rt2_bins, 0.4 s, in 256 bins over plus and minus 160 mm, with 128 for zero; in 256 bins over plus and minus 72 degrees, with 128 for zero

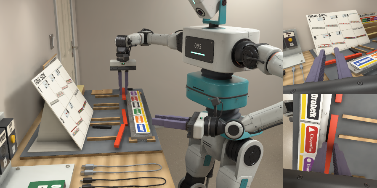R 355 -341 76, 1 0 -100, 93 -36 1, 16. L 465 213 130, 70 -72 0, -72 -70 0, 24. Base. Camera 972 1128 531, -42 -86 -28, -90 44 -1

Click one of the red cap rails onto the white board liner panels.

0 106 115 123 128 128 128 255 128 128 128 128 128 128 207 128 128 128
